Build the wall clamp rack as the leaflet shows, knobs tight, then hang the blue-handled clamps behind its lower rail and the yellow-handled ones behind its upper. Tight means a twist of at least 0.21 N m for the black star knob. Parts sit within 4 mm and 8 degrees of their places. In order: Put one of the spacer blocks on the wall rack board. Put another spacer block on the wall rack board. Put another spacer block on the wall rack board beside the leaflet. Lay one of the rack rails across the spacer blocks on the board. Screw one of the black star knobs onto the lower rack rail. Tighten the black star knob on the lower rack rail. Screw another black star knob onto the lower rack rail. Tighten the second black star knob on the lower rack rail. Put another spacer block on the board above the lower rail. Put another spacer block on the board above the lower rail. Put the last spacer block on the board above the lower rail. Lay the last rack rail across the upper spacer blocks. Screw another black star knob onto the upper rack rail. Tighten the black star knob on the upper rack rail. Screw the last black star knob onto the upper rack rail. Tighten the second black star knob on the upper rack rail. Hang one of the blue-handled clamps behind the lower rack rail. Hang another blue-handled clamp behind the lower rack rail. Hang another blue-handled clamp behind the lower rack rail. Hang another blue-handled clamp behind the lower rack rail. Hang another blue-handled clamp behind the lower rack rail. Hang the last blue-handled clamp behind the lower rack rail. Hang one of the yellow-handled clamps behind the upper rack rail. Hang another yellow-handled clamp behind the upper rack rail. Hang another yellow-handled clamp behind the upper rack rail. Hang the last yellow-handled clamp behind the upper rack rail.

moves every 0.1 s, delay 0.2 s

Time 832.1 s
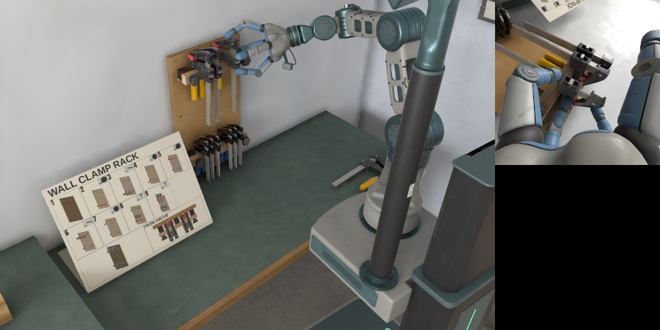C538 R491665592404525491473409532083t500449657i623500639m500551657r474500663e596631553

R500501500
R500501499
R500501500
R500501500
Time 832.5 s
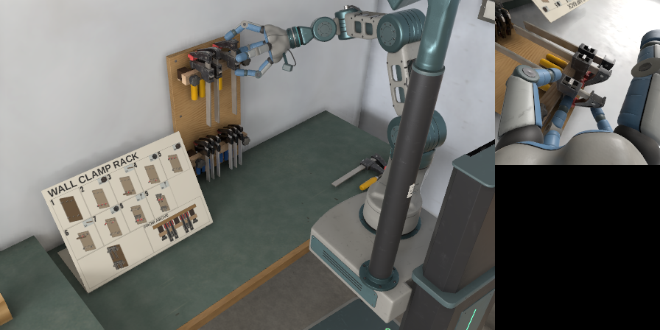C538 R491666592404525491473409532083t500449657i623500639m500551657r474500663e596631554

hold
R500500500
R500501500
hold
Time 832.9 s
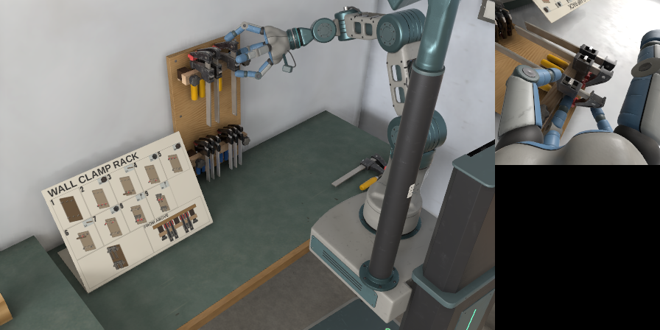C538 R491667592404525491473409532083t500449657i623500639m500551657r474500663e596631554

R500502500
R500499500
hold
hold
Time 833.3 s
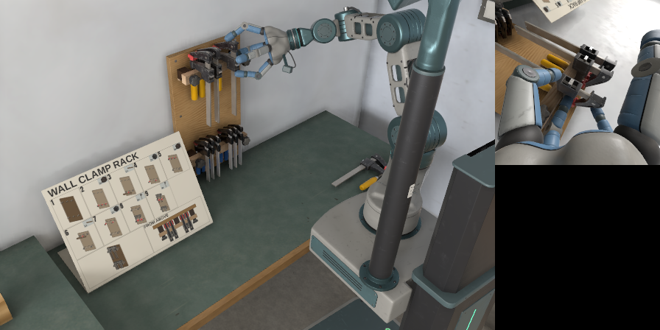C538 R491667592403524491474409531083t500449657i623500639m500551657r474500663e596631554

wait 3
Rt500485500m500513500r495500500
Rt500479499
Rt500477499m500513500r495500499
R500501500t500489499m500512499r496500499
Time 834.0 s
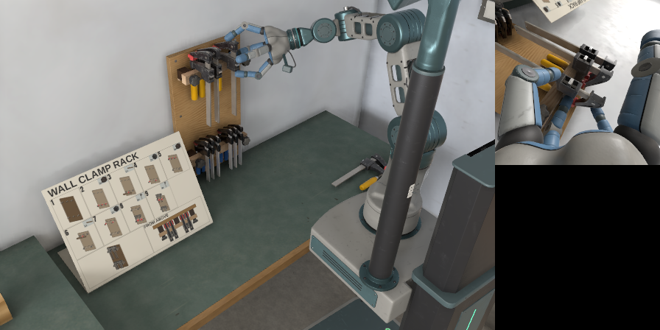C538 R491666592404525491474409531098t500439657i623500639m500556658r472500663e596631554

Rt500504501m500503500r495500499
Rt500510501m500499500r495500499
Rt500509501r496500499
Rr498500499
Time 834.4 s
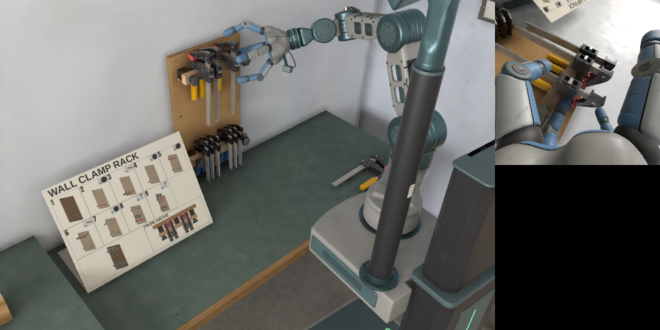C538 R491667592404525491474409531112t500433657i623500639m500565657r466500661e596631554

Rr499500498
Rm500499500r501500498
hold
Rr503500498
hold
R504498501
R509496503
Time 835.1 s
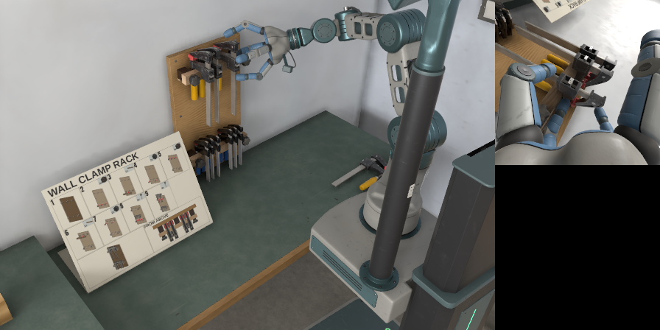C538 R491667592404525491474409532106t500438658i623500639m500563657r467500658e596631554

R515494504
R519493505
R521492505
R521491504
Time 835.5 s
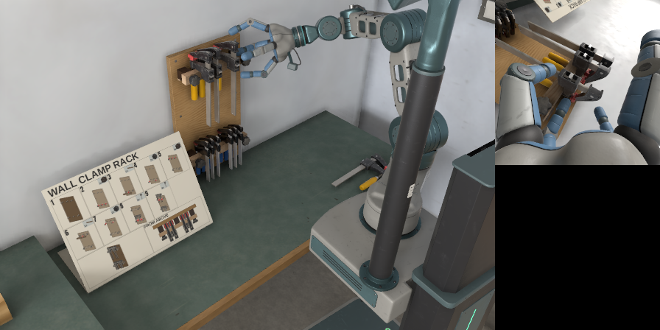C538 R496664594404525491474409531106t500438658i623500639m500563657r468500658e599631553

R520490503
R520490502
R517492501
R512494501
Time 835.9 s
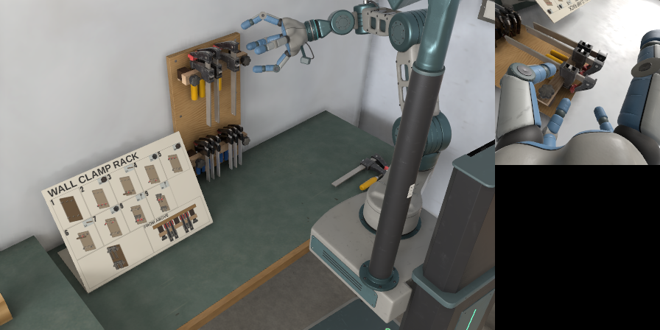C538 R505660595404525491474409532106t500438658i623500639m500563657r468500658e604630552

R506497500
hold
hold
hold
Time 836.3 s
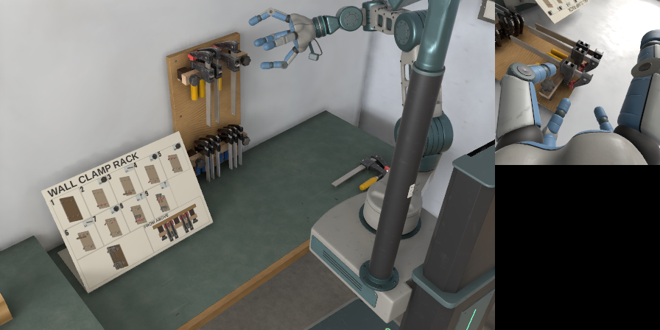C538 R509659595404525491474409532106t500438658i623500639m500563657r468500658e606630551

hold
R509500496498502500500t500501500i501500499m500498500r464500505
R519501491497504499500m500499500r409500481
R532501484495507498500
R538503482493508497500
R539505486492511496500r480500487
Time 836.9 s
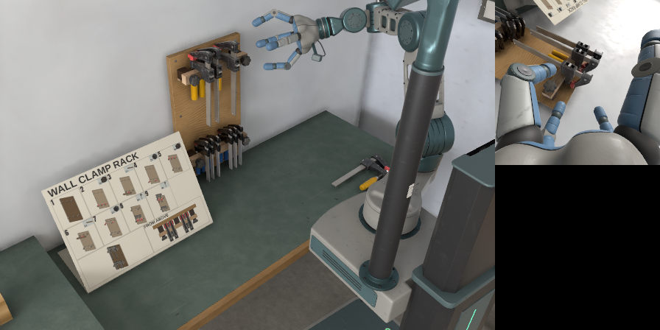C538 R514659593403525494474410535104t500438658i624500638m500562657r413500659e611628544

R536508492490512495500r493500494
R531511497489513495500
R526513500489514495500
R523515501489514495500
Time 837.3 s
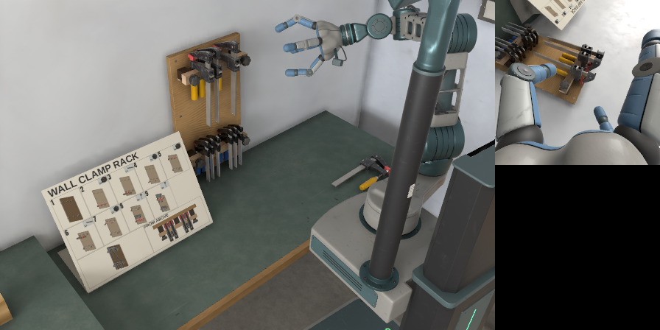C538 R530662588405530507477417551104t500438658i624500638m500562657r377500639e619625528

R522517501489514495500
R522519503489514495500
R521521503489515495500
R520523504490515494500
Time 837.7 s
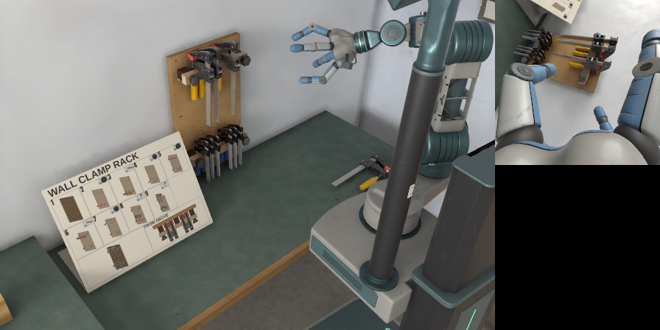C538 R540669588410539521485428568104t500438658i624500638m500562657r376500638e622624517

R519525504490514494500
R519526505489514495500
R518528505489515495500e505501490
R517529505489515495500
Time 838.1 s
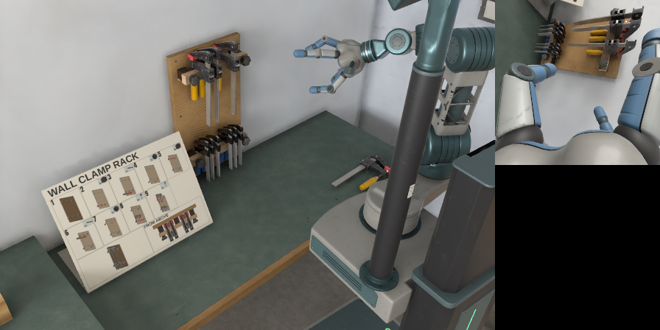C538 R549680590419549533497441581104t500438658i624500638m500562657r376500638e623624510

R518528505489514495500
R518529506489514495500
R518530506489515495500e503499501
R518530507490515495500e505499505
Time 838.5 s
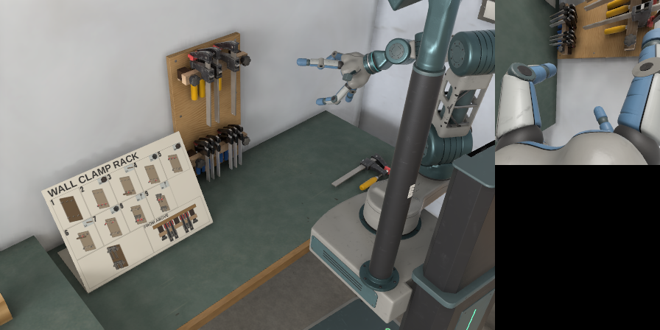C538 R557692593430560540512455589104t500438658i624500638m500562657r376500638e624625508

R518529507490514495500e504499509
R518529507489514494500e501499511
R519529507489515494500e499499512
R519528507489515495500e498500514
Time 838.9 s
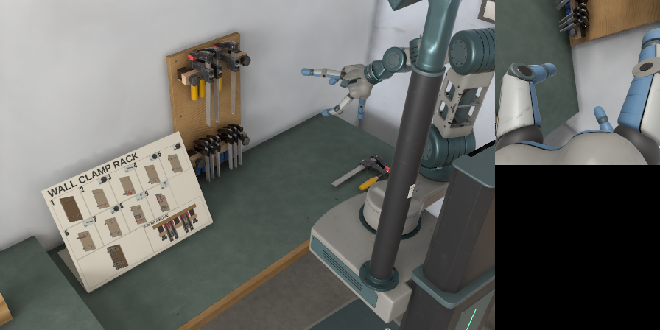C538 R566706596444571543529468590104t500438658i624500638m500562657r376500638e625624512

R520528506489515495500
R521527507490514495500
R521526508490514495500
R520526508489515495500
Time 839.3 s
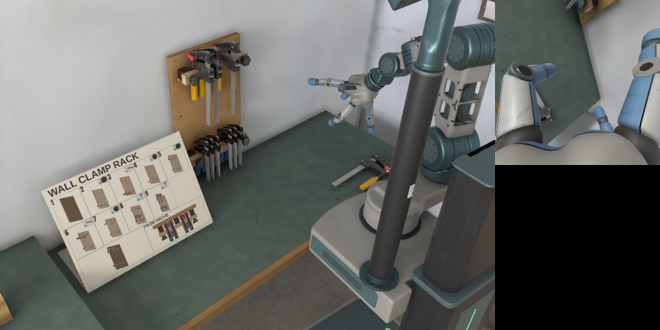C538 R575718599459581541546480586104t500438658i624500638m500562657r376500638e624624518

R520526507489515495500
R520527507489514495500
R521527508489514495500
R521527508490515495500
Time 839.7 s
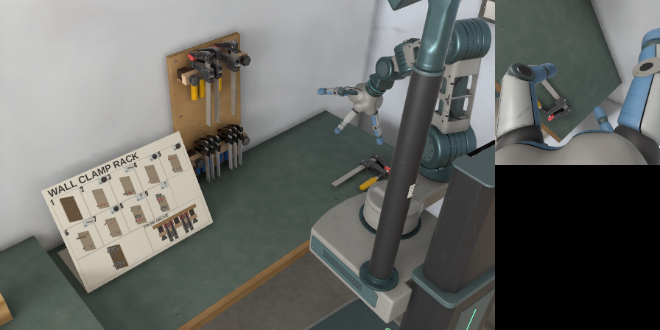C538 R585731602474591533565491576104t500438658i624500638m500562657r376500638e620626528

R521527509490515495500
R522528508489514495500
R522528509489514495500
R522529510490515495500
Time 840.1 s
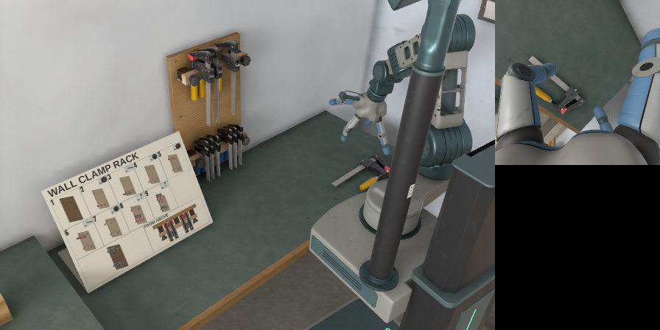C538 R593742605485596524578497563104t500438658i624500638m500562657r376500638e617629542

R522529510490515495500
R522529510490514495500
R521528510490514495500
R518523508492511496500
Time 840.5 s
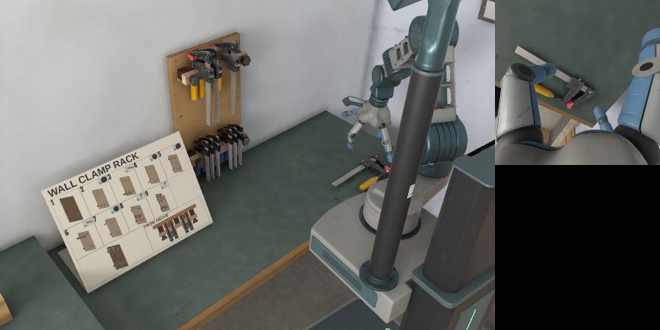C538 R603754608495599510590500545104t500438658i624500638m500562657r376500638e614636557

R512516505494508497500
R507508503
R502503501
R500500500500500500500
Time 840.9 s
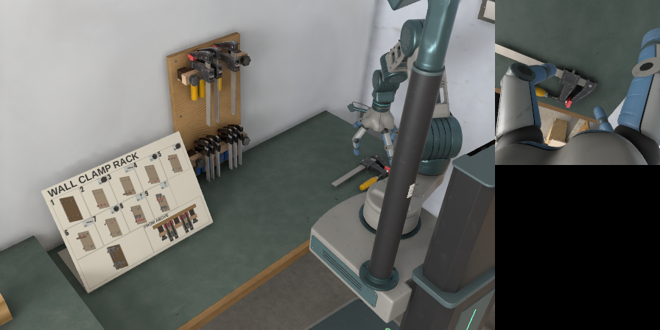C538 R610763611501600498595500531104t500438658i624500638m500562657r376500638e614642567

hold
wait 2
R500501500
R499503500
R499505500
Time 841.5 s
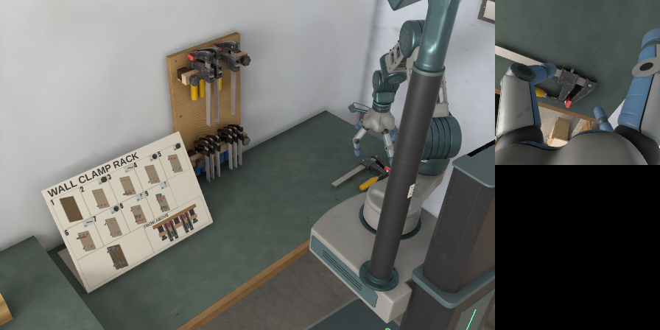C538 R610764611501600498595500530104t500438658i624500638m500562657r376500638e614642567

R499506499
R499506499
R499505499
R499505500501500500500
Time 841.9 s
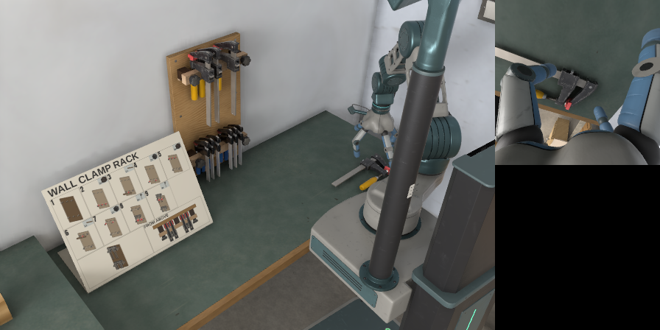C538 R610766611501600498595500530104t500438658i624500638m500562657r376500638e614644568

R499505500
R499505499
R500506499
R500506500
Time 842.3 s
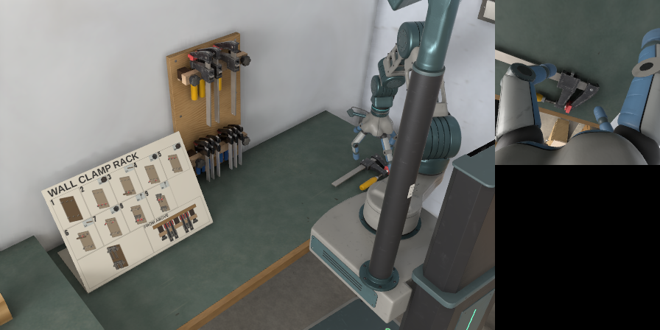C538 R610768611501600499595500530104t500438658i624500638m500562657r376500638e613645569

R500505501
R500505500
R500506499
R500506500
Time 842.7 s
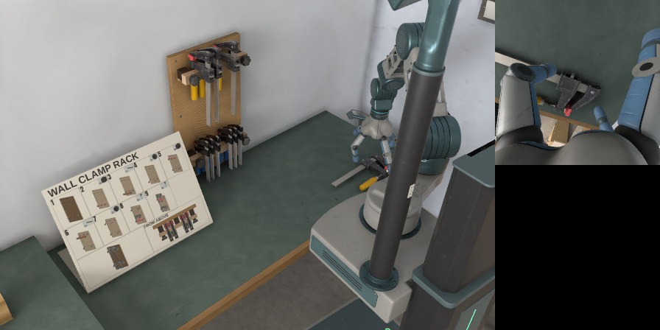C538 R609771611501600499595500530104t500438658i624500638m500562657r376500638e613646571

R500505500
R500505500
R500506500
R500506500
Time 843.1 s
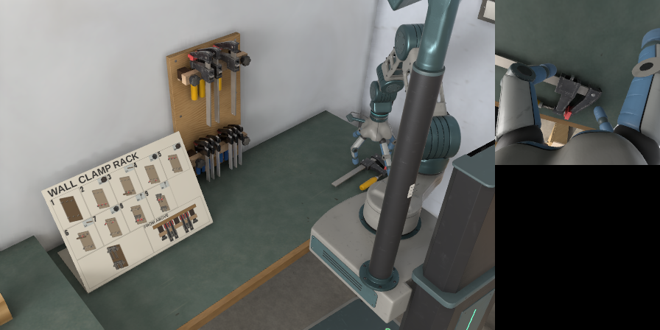C538 R610773611501600499595500530104t500438658i624500638m500562657r376500638e613647572

R500504500
R500502500
R500502500
R500502500
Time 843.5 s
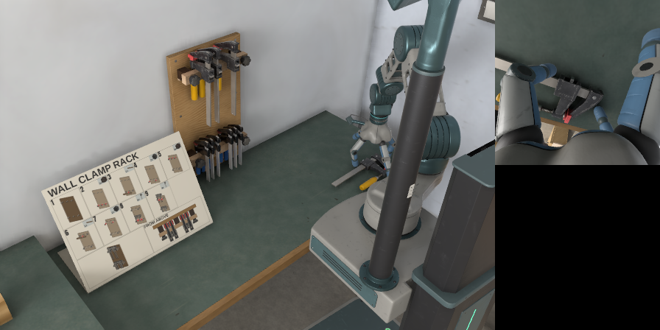C538 R610775611501600499595500530104t500438658i624500638m500562657r376500638e613649573

hold
R500501500
R500502500
hold
